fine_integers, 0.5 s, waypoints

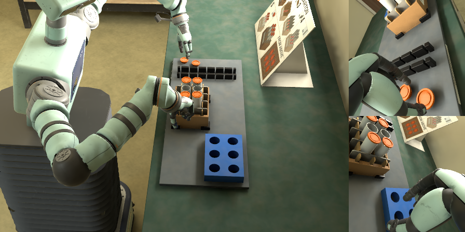R 482 -213 175, 0 -1 -100, 71 70 0, 23, tips 13 15 105, 12 64 105, 5 37 62. L 462 296 54, 2 -3 -100, -51 86 -4, 23, tips 13 -15 105, 13 -64 106, 5 -37 62. Base. Camera 545 -1227 1146, -6 73 -68, 100 7 -2
48231,-21297,17451,12144,28934,-70,2300,1292,1457,10487,1219,6378,10543,550,3655,6188,46208,29553,5408,-8223,30200,-569,2255,1252,-1509,10461,1257,-6382,10557,541,-3664,6188,0,0,0

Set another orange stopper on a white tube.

48247,-21340,17433,12145,28937,-64,2311,1311,1465,10489,1221,6343,10542,549,3666,6139,46203,29672,4539,-8216,30199,-471,2308,1248,-1420,10460,1257,-6482,10556,541,-3668,6202,7,-15,-2
